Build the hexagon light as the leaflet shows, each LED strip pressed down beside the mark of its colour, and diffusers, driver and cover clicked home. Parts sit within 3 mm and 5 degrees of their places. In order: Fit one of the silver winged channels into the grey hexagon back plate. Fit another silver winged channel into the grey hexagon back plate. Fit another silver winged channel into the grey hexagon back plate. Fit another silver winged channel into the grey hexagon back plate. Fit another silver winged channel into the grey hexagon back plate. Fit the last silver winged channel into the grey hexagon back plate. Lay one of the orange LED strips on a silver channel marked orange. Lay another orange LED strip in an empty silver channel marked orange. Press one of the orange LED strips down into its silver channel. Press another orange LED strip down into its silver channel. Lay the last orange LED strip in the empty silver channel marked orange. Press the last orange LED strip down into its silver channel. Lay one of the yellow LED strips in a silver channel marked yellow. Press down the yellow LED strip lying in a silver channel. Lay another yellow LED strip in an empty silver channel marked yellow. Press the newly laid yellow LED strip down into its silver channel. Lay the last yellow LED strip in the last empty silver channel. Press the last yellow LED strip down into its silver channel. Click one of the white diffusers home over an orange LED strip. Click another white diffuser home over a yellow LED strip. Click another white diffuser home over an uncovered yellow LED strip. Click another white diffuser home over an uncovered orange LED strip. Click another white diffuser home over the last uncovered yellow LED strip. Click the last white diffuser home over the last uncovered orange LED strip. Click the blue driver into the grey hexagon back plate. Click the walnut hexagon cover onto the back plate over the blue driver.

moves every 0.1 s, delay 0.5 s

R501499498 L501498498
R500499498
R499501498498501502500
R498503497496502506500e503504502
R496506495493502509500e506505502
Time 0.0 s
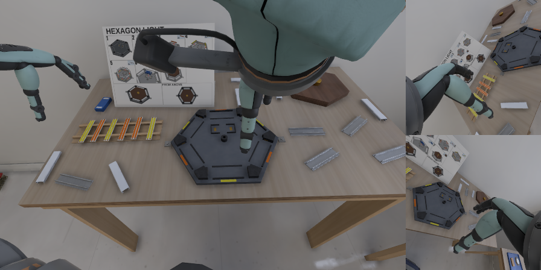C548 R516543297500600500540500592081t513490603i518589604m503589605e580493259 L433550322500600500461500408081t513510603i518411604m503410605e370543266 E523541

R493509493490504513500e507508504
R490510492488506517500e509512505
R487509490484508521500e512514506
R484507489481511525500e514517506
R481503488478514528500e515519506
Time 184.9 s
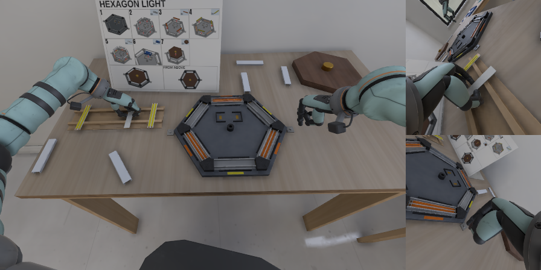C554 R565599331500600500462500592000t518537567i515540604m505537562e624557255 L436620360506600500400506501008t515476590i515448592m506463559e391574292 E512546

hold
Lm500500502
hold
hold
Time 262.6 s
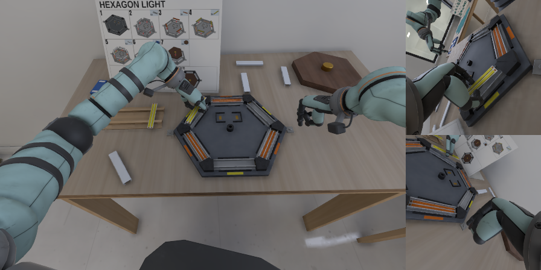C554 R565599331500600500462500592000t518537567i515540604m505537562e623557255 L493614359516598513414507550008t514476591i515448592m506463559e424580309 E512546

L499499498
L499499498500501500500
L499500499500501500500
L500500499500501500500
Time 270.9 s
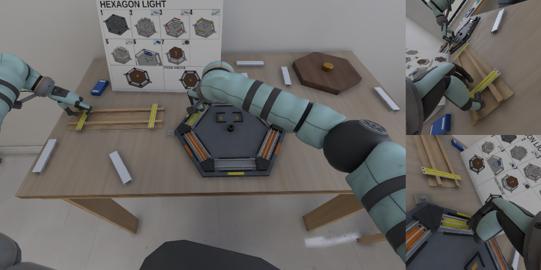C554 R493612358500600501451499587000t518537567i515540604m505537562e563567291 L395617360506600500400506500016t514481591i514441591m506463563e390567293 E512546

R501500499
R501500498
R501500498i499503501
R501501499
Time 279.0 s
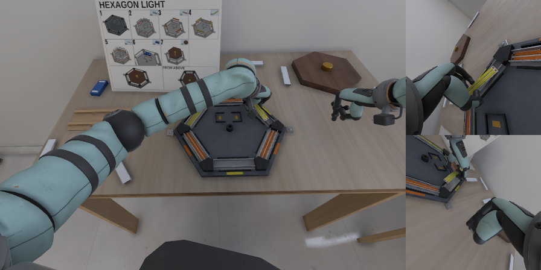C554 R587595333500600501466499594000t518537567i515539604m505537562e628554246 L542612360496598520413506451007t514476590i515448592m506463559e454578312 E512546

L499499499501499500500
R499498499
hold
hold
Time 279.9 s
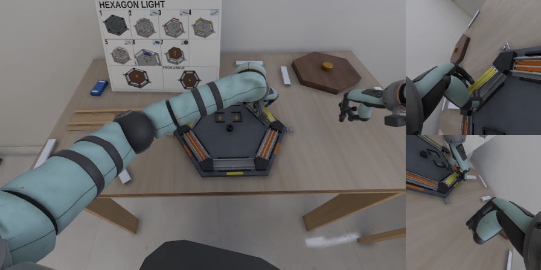C554 R591596332500600500466500594000t518537567i515539604m505537562e629554243 L546613360495598521414507449007t514476590i515448592m506463559e460578310 E512546

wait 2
L500499498499501499500
L500500498498502499500
L499501499498502499500
L499501499499502498500
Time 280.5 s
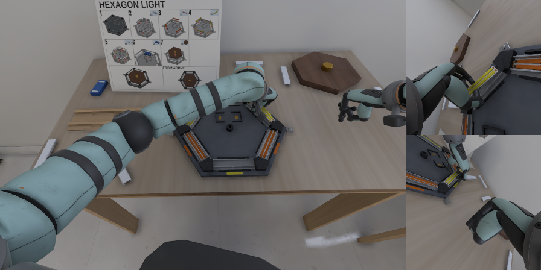C554 R591596332500600500467500594000t518537567i515539604m505537562e629554243 L545614360495598521414507449007t514476590i515448592m506463559e459578311 E512546

L499501498
L499501498
L499501498500499500500
hold
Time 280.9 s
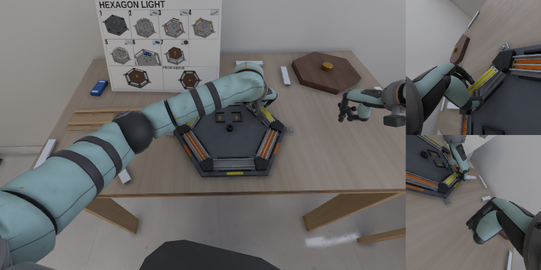C554 R591596332500600500466500594000t518537567i515539604m505537562e629554243 L546614360496598520414507450007t514476590i515448592m506463559e459578311 E512546

L499499499500499500500
L499499499500499500500
L499499499500499500500
L498499499500499500500
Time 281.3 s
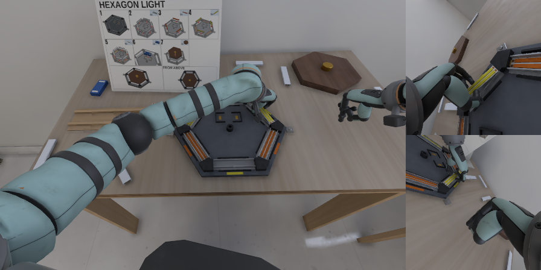C554 R591596332500600500466500594000t518537567i515539604m505537562e629554243 L546615360498598519413508452007t514476590i515448592m506463559e459579310 E512546

L498499499500498500500
hold
hold
L499499499501501500500
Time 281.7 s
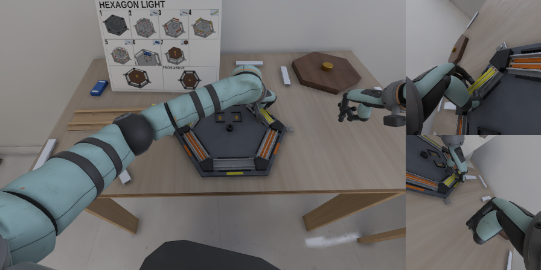C554 R591596332500600500466500594000t518537567i515539604m505537562e629554243 L546616359498598518414507450007t514476590i515448592m506463559e459579310 E512546

hold
L499499499
hold
hold
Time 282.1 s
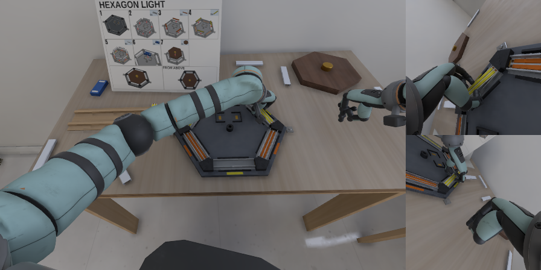C554 R591596332500600500466500594000t518537567i515539604m505537562e629554243 L546616359497598518415507448007t514476590i515448592m506463559e459579310 E512546

hold
Li500501500
Lt500501500i500499500
Lt500502500i500498500
Lt500503500i500498500
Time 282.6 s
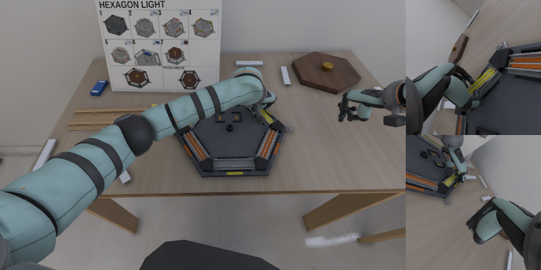C554 R591596332500600500466500594000t518537567i515539604m505537562e629554243 L546617359497598519414507449007t514476590i515448592m506463559e459579310 E512546

Lt500503500i500497500
Lt499504500i499495500m500500501
Lt500502500m500500502
Lm500500503
hold
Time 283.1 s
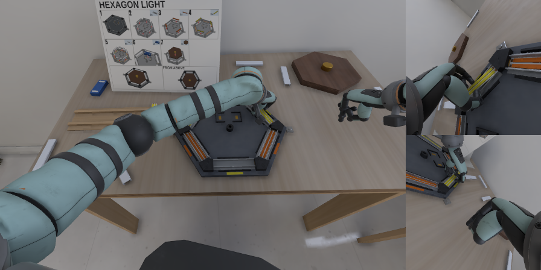C554 R591596332500600500466500594000t518537567i515539604m505537562e629554243 L546617359497598519414507449009t514477590i515447592m506463559e459579310 E512546

hold
hold
R497498501 L499495499
R494498502 L498490499500501500500
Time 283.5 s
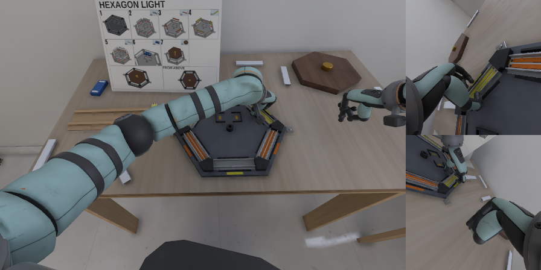C554 R591596332500600500466500594000t518537567i515539604m505537562e629554243 L546617359497598519414507449015t514481590i514442592m506463560e459579310 E512546

R490499504 L492484499
R486499506 L485479500499502500500
R483499508 L476478500499504500500
R480499509 L468480499498506500500
R479499510 L461485499497507499500
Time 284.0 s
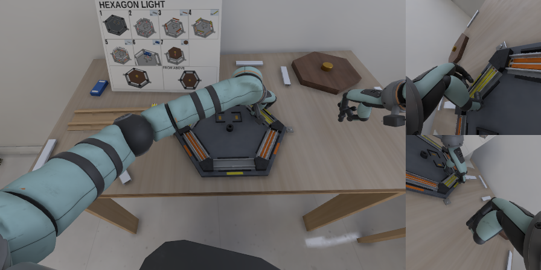C554 R590596332500600500466500594000t518537567i515539604m505537562e628554244 L546616359497598519414507449016t514481590i514441592m506463562e459579310 E512546

R479499511 L458490499497507499500
R478500511 L457493498498507500500
R478500511 L457495498497507500500
R478500511 L457497499497508500500
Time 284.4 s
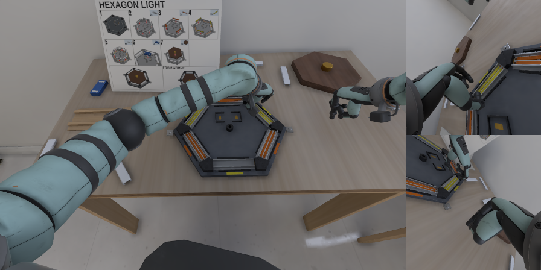C554 R585596335500600500466500594000t518537567i515539604m505537562e626555248 L540608360498598518412507452016t514481590i514441592m506463562e453577312 E512546

R477499510 L457498500497508500500
R478500510 L456499500497507500500
R478501510 L456500500497507500500
R478502511 L456501500497508499500
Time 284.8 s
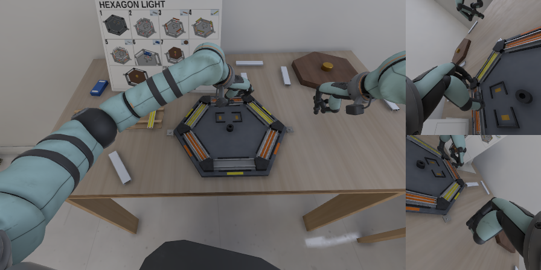C554 R576596341500600500466500594000t518537567i515539604m505537562e622558256 L523604359501599516408507462016t514481590i514441592m506463562e436577313 E512546

R478502512 L456502500497508499500
R479503511 L456503500497507500500
R479504510 L456504500497507500500
R480506510 L456505500497507500500
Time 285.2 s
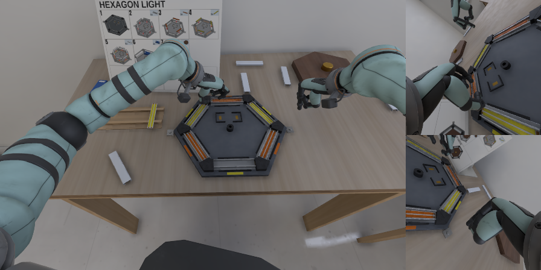C554 R567597346500600500466500594000t518537567i515539604m505537562e617559264 L504603359502599512404506472016t514481590i514441592m506463562e421576310 E512546

R481508509 L457507501497507500500
R484511508 L461508500497507500500
R487513506 L466509500498506500500
R491512504 L472510500498505500500
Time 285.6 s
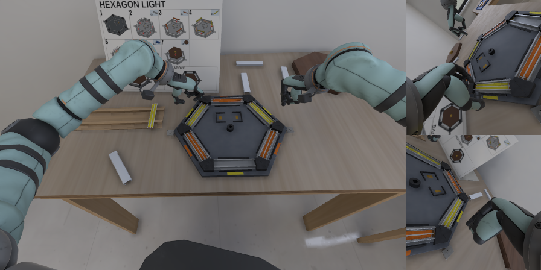C554 R557599351500600500466500594000t518537567i515539604m505537562e610561271 L485604359505600508402506483016t514481590i514441592m506463562e408575304 E512546

R495511502 L478511499499504501500
R498509500 L486510499499502501500
R499506499500501501500 L491508499499501500500
R500504499 L495507499500501500500
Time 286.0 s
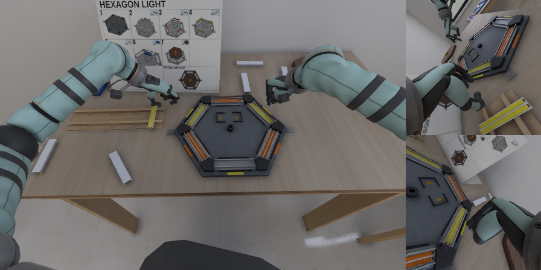C554 R549603356500600500466500594000t518537567i515539604m505537562e603564277 L466608360506600503400506494016t514481590i514441592m506463562e400575300 E512546

R500503499 L499505498
L500502498
R500500499 L500500498
hold
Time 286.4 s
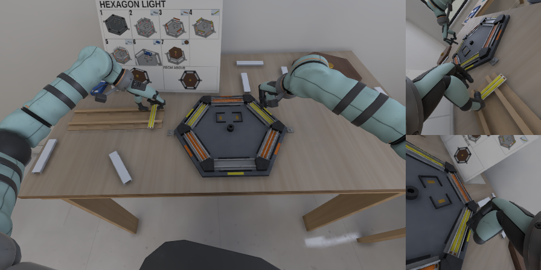C554 R546609358500600500466500594000t518537567i515539604m505537562e600567278 L456613360506600500400506500016t514481590i514441592m506463562e398575297 E512546

hold
hold
L501498499
R501498498
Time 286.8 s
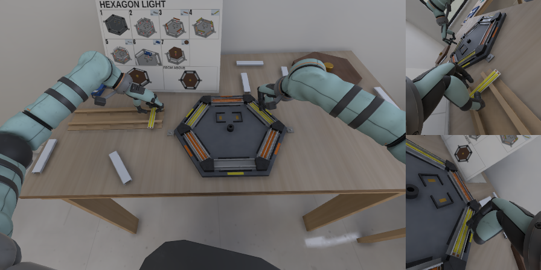C554 R546611358500600500467500594000t518537567i515539604m505537562e599568278 L455616360506600500400506501016t514481590i514441592m506463562e398577297 E512546

R502498498 L502498499
L503498499
R502498499
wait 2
R500499498
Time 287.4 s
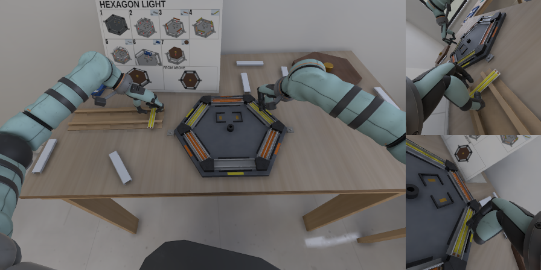C554 R546611358500600500467500594000t518537567i515539604m505537562e599568278 L455616360506600500400506501016t514481590i514441592m506463562e398577297 E512546

R501500498
R502502499
R501503499
R500503498
hold
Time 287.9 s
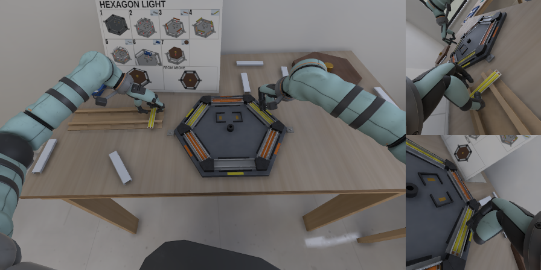C554 R546611358500600500467500594000t518537567i515539604m505537562e600568278 L455616360506600500400506501016t514481590i514441592m506463562e398577297 E512546

R501500499
R501501499
R501501499
R501500499
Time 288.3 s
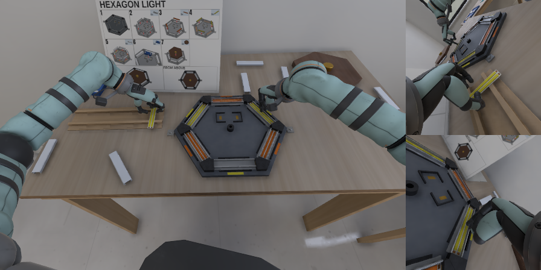C554 R546612358499600500467500594000t518537567i515539604m505537562e600569277 L455616360506600500400506501016t514481590i514441592m506463562e398577297 E512546

R501500499
R501501499
R501502498
hold
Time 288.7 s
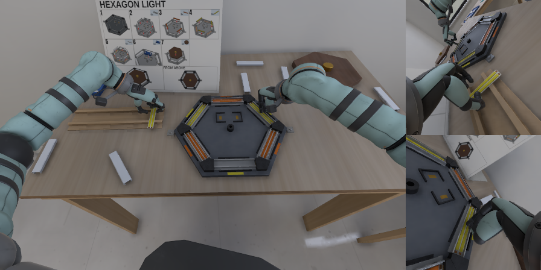C554 R547614358499600500467500595000t518537567i515539604m505537562e600570277 L455616360506600500400506501016t514481590i514441592m506463562e398577297 E512546

Ri500503501
hold
hold
Ri499503501
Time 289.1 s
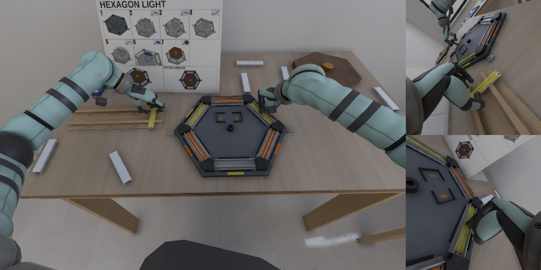C554 R547614358499600500467500594000t518537567i515538604m505537562e600570277 L455616360506600500400506501016t514481590i514441592m506463562e398577297 E512546

L501500499
Ri499504501 L501503499
L501504500
Ri499504501 L501504500
L501504499
L500503499
Ri499505502 L500502499
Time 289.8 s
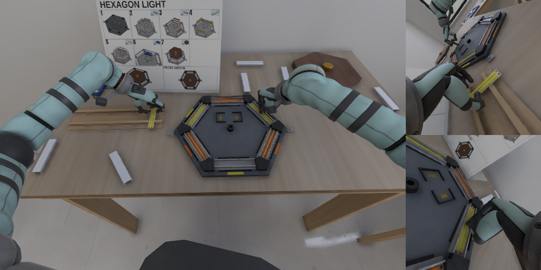C554 R547614358499600500467500594000t518537567i515539604m505537562e600570277 L455617360506600500400506501016t514481590i514441592m506463562e398577297 E512546

L500501499
Ri499506502 L500500499
hold
Ri499505501 L501499499
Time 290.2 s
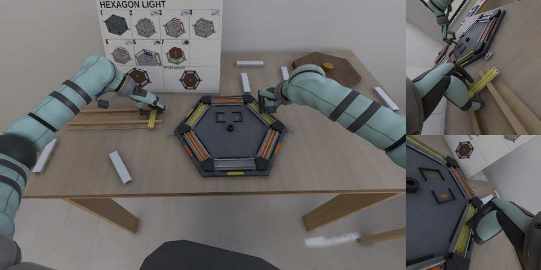C554 R547614358499600500467500594000t518537567i515538604m505537562e600570277 L456619360506600500400506501016t514481590i514441592m506463562e399578297 E512546

hold
hold
Ri498509503 Lt500498500i500502500
Ri499505502 Lt501495500i501505500
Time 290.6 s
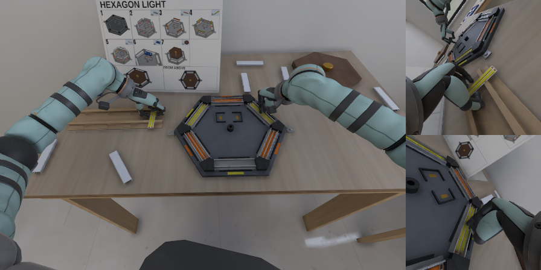C554 R547614358499600500467500594000t518537567i515540604m505537562e600570277 L455620360506600500400506501016t514481590i514441592m506463562e399579297 E512546

Ri498509503 Li501505500
Ri499506502 Lt500496500i500505500
Ri499505502 Lt500498500i501505500
Ri499504501 Lt500498500i501505500
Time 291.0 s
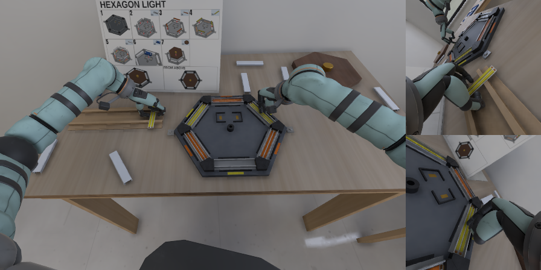C554 R547614358499600500467500594000t518537567i515540604m505537562e600570277 L455621360506600500400506501016t514481590i514441592m506463562e399579297 E512546

Ri499503501 Lt499502500i500501499
Lt500501499m500500499
Lm500500498
Lt500498499i500502499
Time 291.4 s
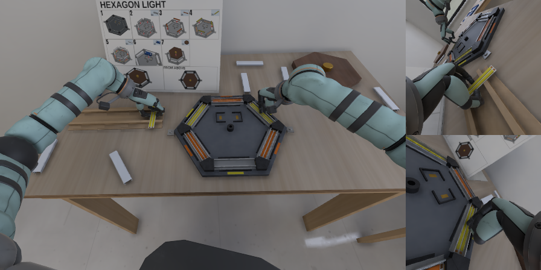C554 R547614358499600500467500594000t518537567i514541605m505537562e600570278 L455621360506600500400506501008t515476590i515447592m506463562e399579297 E512546

Ri499505501
Lm500500499
Li500502500
L500498500
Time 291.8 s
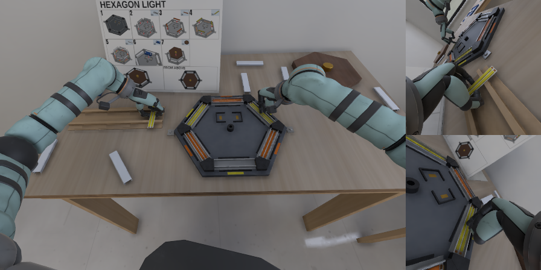C554 R547614358499600500467500594000t518537567i515540604m505537562e600570277 L455621360506600500400506501009t514477590i515448592m506463561e399579297 E512546

R501499499i499506502 L501496500
R501496499 L501495499
R501492500i499507502 L501493499
R500488499i500501500 L501492499
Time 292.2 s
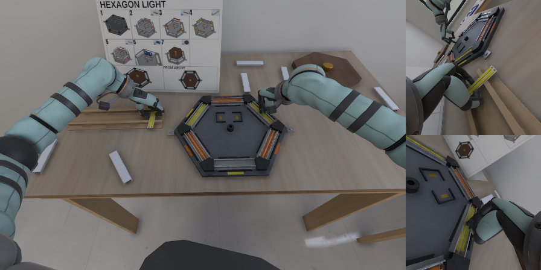C554 R547614358499600500467500594000t518537567i515539604m505537562e600570277 L455621360506600500400506501008t514476590i515448591m506463560e399579297 E512546

R499490498i500497499 L500494499
Ri501496499
hold
R501499499
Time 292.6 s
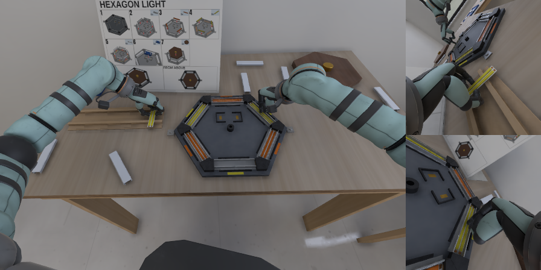C554 R547613358499600500467500594000t518537567i514544606m505537562e600570277 L455620360506600500400506501008t514476590i515448592m506463559e399579297 E512546

hold
L501498498
L501497498
R500497499 L501493498
R501494499 L503489497500502500500
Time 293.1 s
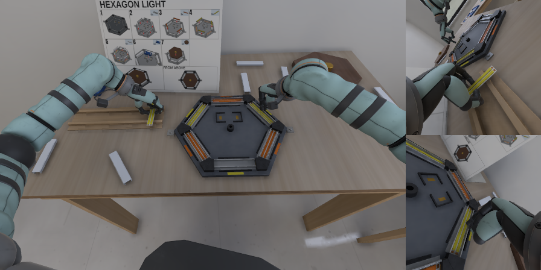C554 R547611358500600500467500594000t518537567i515540605m505537562e600568278 L455618360506600500400506501008t514476590i515448592m506463559e399578297 E512546

R502491498 L507485494500505500500
R504489496 L512483490501508499500
R507487495500499500500 L517485486501512498500
R509486494500498500500 L520488483501514498500
R511487493 L522491482501514499500
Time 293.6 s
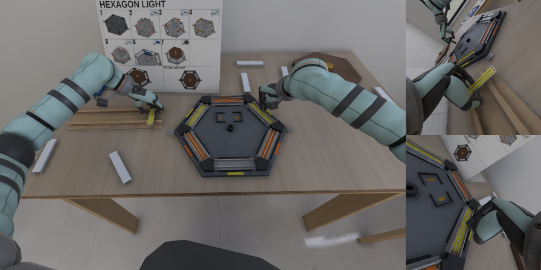C554 R547610358500600500467500594000t518537567i515540605m505537562e600568278 L455617360506600500400506501008t514476590i515448592m506463559e398577297 E512546

R512489491500499500500 L522493482501515499500
R513490491500498500500 L522494483501515498500
R513491491500498500500 L521496483501515498500
R513493491500498500500 L521497483501515498500
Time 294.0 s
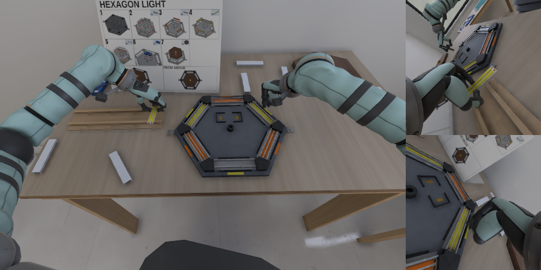C554 R548606357500600500467500594000t518537567i515540605m505537562e602566277 L460611356508600501401508513008t514476590i515448592m506463559e399575298 E512546

R513494490500498500500 L522498483501515498500
R513494489500498500500 L522499483501514498500
R514494489 L521498483501514498500
R514495489500498500500 L521499483501515498500
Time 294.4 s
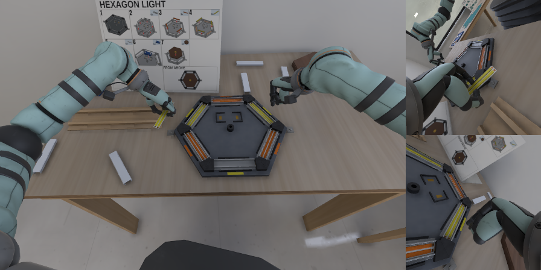C554 R553602354500600500464500593000t518537567i515540605m505537562e607563274 L470608349510599501407509535008t514476590i515448592m506463559e402576301 E512546

R514496490 L521500483501515498500e520507506
R514496490500498500500 L521501483501515498500
R515497490 L522501482501515498500
R515498490499498500500 L522500482501514498500
